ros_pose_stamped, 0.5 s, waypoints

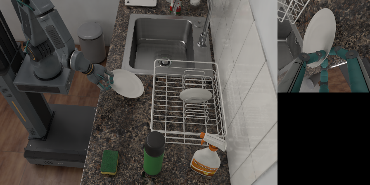R 442 -140 84, 54 22 -82, -75 -31 -58, 10, tips 0 -3 144, 16 10 143, -15 10 143. Camera 643 -945 1083, -5 60 -80, 100 8 0
pose: {position: {x: 0.4418, y: -0.1400, z: 0.0837}, orientation: {x: -0.792, y: 0.529, z: -0.170, w: 0.252}}
gripper: {position: 0.0100}
thumb: {thumb_x: 0.0000, thumb_y: -0.0026, thumb_z: 0.1442}
index: {index_x: 0.0156, index_y: 0.0099, index_z: 0.1431}
middle: {middle_x: -0.0147, middle_y: 0.0103, middle_z: 0.1428}

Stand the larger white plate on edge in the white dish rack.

pose: {position: {x: 0.4667, y: -0.1350, z: 0.2144}, orientation: {x: -0.837, y: 0.463, z: -0.220, w: 0.192}}
gripper: {position: 0.0130}
thumb: {thumb_x: 0.0010, thumb_y: 0.0190, thumb_z: 0.1280}
index: {index_x: 0.0068, index_y: -0.0075, index_z: 0.1341}
middle: {middle_x: -0.0132, middle_y: -0.0072, middle_z: 0.1372}
